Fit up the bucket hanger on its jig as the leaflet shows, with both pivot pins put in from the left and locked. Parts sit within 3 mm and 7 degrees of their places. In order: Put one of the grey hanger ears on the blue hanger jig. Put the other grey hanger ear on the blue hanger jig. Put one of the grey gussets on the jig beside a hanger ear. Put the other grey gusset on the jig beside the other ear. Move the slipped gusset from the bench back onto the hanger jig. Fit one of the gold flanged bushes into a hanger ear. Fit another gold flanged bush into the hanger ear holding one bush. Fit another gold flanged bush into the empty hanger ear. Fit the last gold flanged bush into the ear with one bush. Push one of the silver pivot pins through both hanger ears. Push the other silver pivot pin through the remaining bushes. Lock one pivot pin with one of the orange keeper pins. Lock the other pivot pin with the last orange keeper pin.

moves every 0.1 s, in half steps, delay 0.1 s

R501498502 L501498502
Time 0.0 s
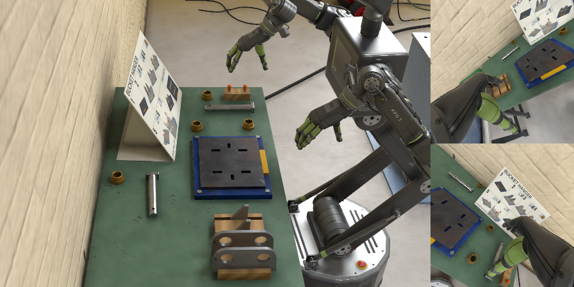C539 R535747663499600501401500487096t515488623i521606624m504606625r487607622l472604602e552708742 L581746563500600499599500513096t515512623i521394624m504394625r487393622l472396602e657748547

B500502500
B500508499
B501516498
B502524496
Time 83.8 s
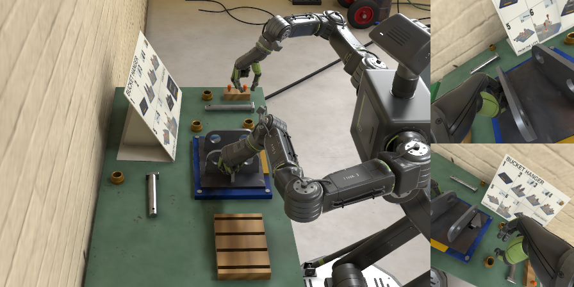C539 R536764657506598483400505495022t515528624i524565625m506566625r490540566l478539560e612734717 L523793587501599516600498504005t515463624i524444625m506443625r490457556l478458551e562747503

L503498498t502484494i498509496m500507497
Lt501493498i499504499m500503499
Lt500501500i500499500m500499500
Lt500503500i500497500m500497500
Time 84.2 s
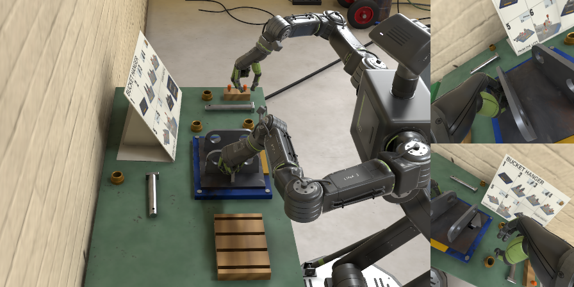C539 R536764657506598483400505495022t515528624i524565625m506566625r490540566l478539560e612734717 L524793587501599516600498504006t515463624i524443626m507442625r490457556l478458551e562747503

Lt500505500i500496500m500496500
Lt500507500i500492500m500493500r500501502l500501503
Li500494500m500495500r500502506
Lr500501505l501502506
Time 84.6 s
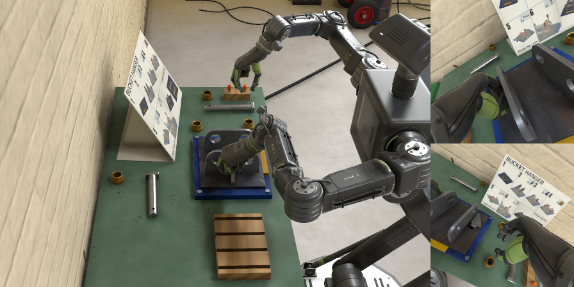C539 R536764657506598483400505495022t515528624i524565625m506566625r490540566l478539560e612734717 L524793587501599516600498504018t515470624i524437625m506436625r490458557l478459552e562747503

Lr500501503
L501498497r500500502l500500503
Lr500500502l500500502
Lr500500502l500500502
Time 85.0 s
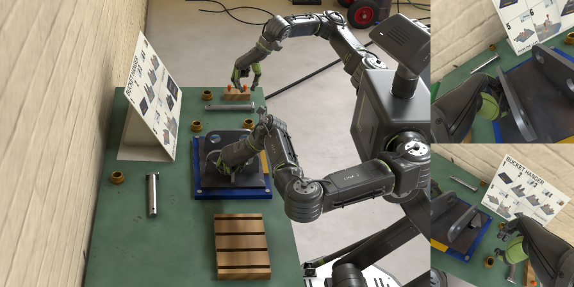C539 R536764657506598483400505495022t515528624i524565625m506566625r490540566l478539560e612734717 L523793587501599516600498504022t515472624i524435625m506435625r490459562l478460557e562747503

Lr500500502
Lr500500502
Rt500497501i500504501m500498499
Rt500487502i498516503m499487489 Lr500501501
Rt500473502i498530502m499481473 Lr500501501
Rt500467499i495531499m500483460
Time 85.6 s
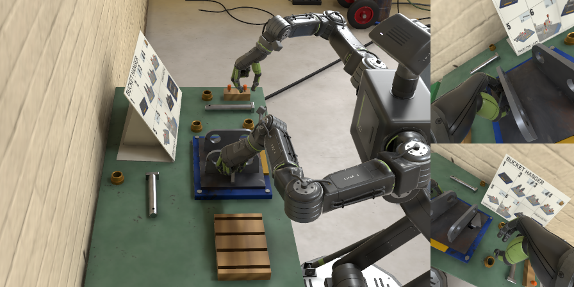C539 R536764657506598483400505495027t515524625i524571627m505561622r490540566l478539560e612734717 L523793587501599516600498504022t515472624i524435625m506435625r490459565l478461559e562747503

Rt500473497i494523496m501492467
Ri494511496m501498479
Ri496505498m501499491
Rm500499495
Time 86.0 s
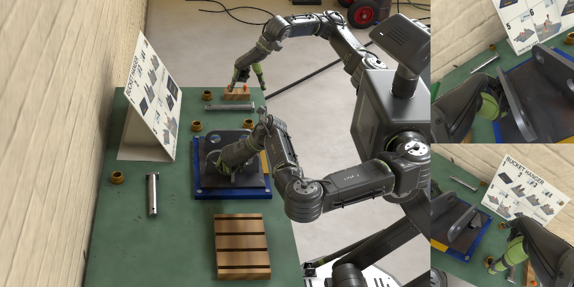C539 R536764657506598483400505495069t515490624i517603625m506544580r490540566l478539560e612734717 L523793587501599516600498504022t515472624i524435625m506435625r490460566l478461559e562747503

hold
R501498497t500504501i500497501
R491508487498498501500i500496501 L502482499
R478524469497494502500i500499500 L502462496
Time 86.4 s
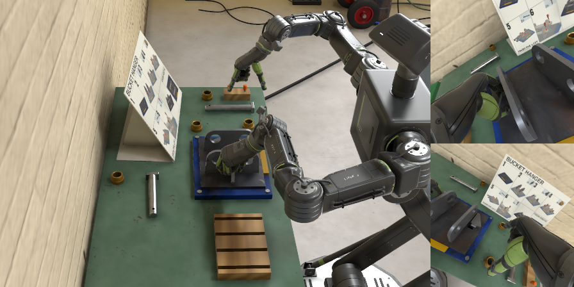C539 R536764657506598482400505494068t515490624i515604624m506543575r490540566l478539560e612734717 L523793587501599516600498504022t515472624i524435625m506435625r490460566l478461559e562747503

R464538454494492502500i500498501 L506444480
R453548445494492502500 L511434457
R448554438492492503500 L518444429
R449554435492492503500 L526462407e542482418
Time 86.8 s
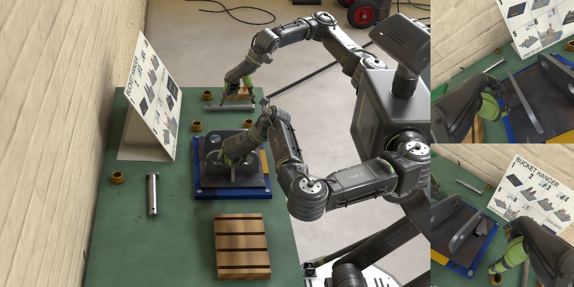C539 R526773647506597479401504488065t515493624i515601625m506543575r490540566l478539560e603734714 L525781581501599516600498504022t515472624i524435625m506435625r490460566l478461559e564742499

R450554437492490503500 L527474397e556484407
R451552439492490505500 L527476397
R456548447493492504500 L527476397
R466538458495494503500 L527476397
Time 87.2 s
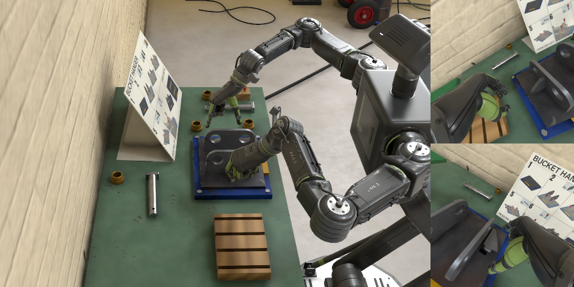C539 R515785633507596473402501481064t515493624i515601625m506543575r490540566l478539560e590737708 L530775559501599517600499504022t515472624i524435625m506435625r490460566l478461559e575739480

R479520475497498502500 L527476397
L528476399
L528476399
L527476397500500500500
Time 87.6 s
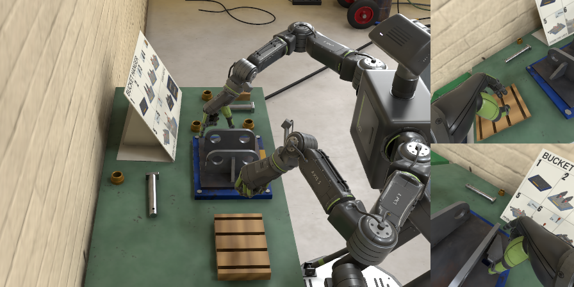C539 R511790628507596472402500479064t515493624i515601625m506543575r490540566l478539560e584739704 L536771536501599516600498504022t515472624i524435625m506435625r490460566l478461559e594738464

L525476398
L523476399
L522478412
L518482431
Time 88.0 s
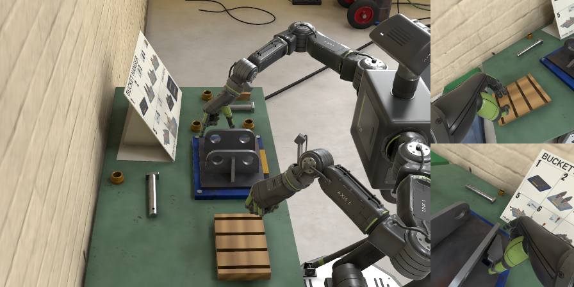C539 R511789628506596472402500479064t515493624i515601625m506543575r490540566l478539560e584739704 L541766514501599517600498504022t515472624i524435625m506435625r490460566l478461559e616738454

L510488460500500500500
L506496487
hold
hold
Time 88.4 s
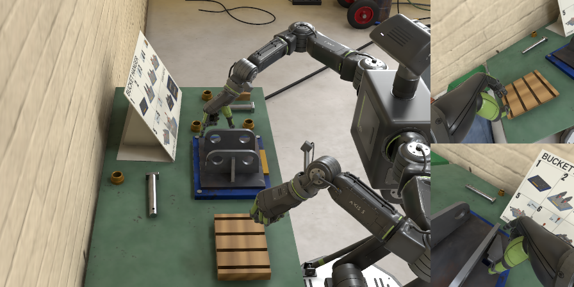C539 R511789628506596472402500479064t515493624i515601625m506543575r490540566l478539560e584739704 L543764506501599517600498503022t515472624i524435625m506435625r490460566l478461559e625738452

hold
hold
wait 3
R501498502 L499498503
hold
